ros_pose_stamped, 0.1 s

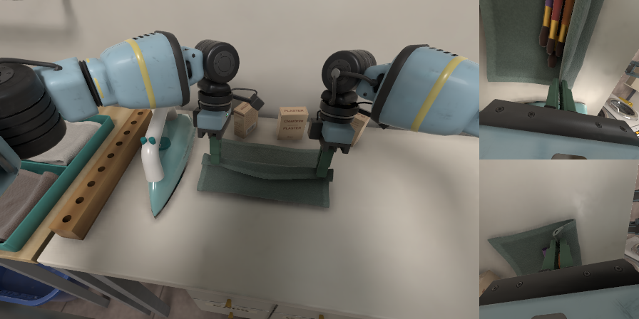R 548 -119 879, -31 1 -95, -95 0 31, 5. L 548 120 880, -31 0 -95, -95 0 31, 4. Base. Head 9 49. Camera 201 12 1280, 65 10 -75, 15 -99 0
right_pose: {position: {x: 0.5482, y: -0.1187, z: 0.8785}, orientation: {x: 0.699, y: -0.698, z: -0.113, w: 0.109}}
right_gripper: {position: 0.0054}
left_pose: {position: {x: 0.5477, y: 0.1200, z: 0.8795}, orientation: {x: 0.697, y: -0.699, z: -0.111, w: 0.113}}
left_gripper: {position: 0.0043}
base: {forward: 0.0000, left: 0.0000, turn_left: 0.000}
head: {pan: 0.152, tilt: 0.849}

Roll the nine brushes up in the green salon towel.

right_pose: {position: {x: 0.5483, y: -0.1188, z: 0.8784}, orientation: {x: 0.699, y: -0.698, z: -0.113, w: 0.109}}
right_gripper: {position: 0.0104}
left_pose: {position: {x: 0.5487, y: 0.1202, z: 0.8795}, orientation: {x: 0.698, y: -0.699, z: -0.112, w: 0.114}}
left_gripper: {position: 0.0192}
base: {forward: 0.0000, left: 0.0001, turn_left: 0.000}
head: {pan: 0.154, tilt: 0.849}
